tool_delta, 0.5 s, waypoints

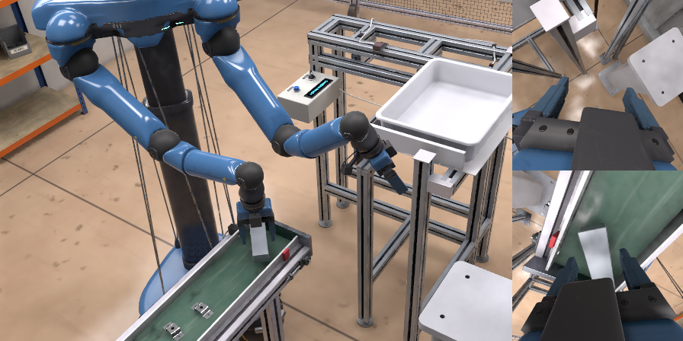R -125 1220 1280, 0 100 0, -100 0 -7, 72. L 264 1075 1319, 49 87 9, 17 0 -99, 94. Camera 1276, -7 61 79, 99 11 0

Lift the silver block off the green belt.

R500499537500499500500 L500500500
